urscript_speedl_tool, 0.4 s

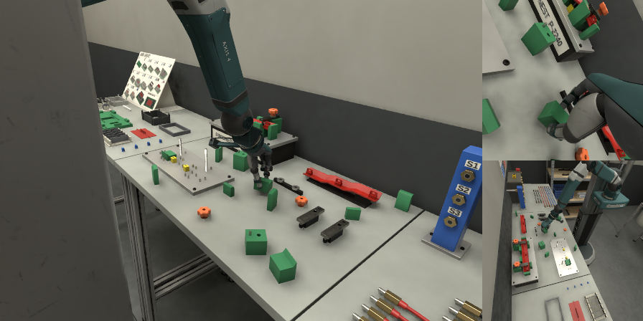R 76 417 777, 18 98 -10, 48 0 88, 17, tips 15 24 124, 15 69 125, 7 45 63. Base. Camera 445, 1 42 91, 100 -3 0

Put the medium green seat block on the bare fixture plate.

speedl(in_tool([-0.063, -0.067, -0.145, 0.01, 0.00, 0.09]), a=5)
rq_move(250)
set_thumb([0.000, 0.000, 0.000])
set_index([0.000, 0.000, 0.000])
set_middle([0.000, 0.000, 0.000])
set_base([0.000, 0.000, 0.000])
